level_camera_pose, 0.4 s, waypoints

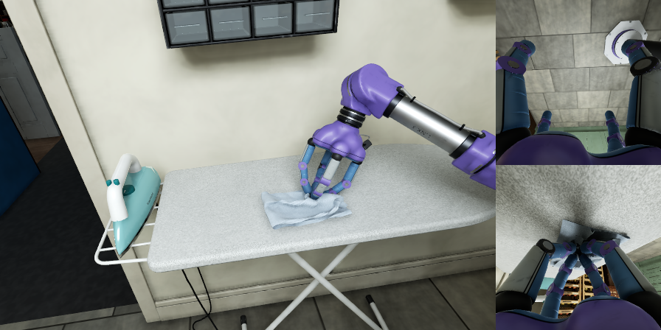R 140 447 585, -41 89 -22, -18 -31 -93, 17, tips 0 -20 179, 19 0 179, 0 17 179, -17 0 179. L -191 277 -96, 0 100 0, 65 0 76, 195, tips 0 110 179, 110 0 179, 0 -110 179, -110 0 179. Camera 1357, -4 52 85, 100 7 0
R535612396459589478482469407017t500500500i500500500m500500500r500500500 L452569226500600500565500576195t500500500i500500500m500500500r500500500

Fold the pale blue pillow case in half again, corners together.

R536612397459589478482469407000t500508500i491500499m500490499r509500499
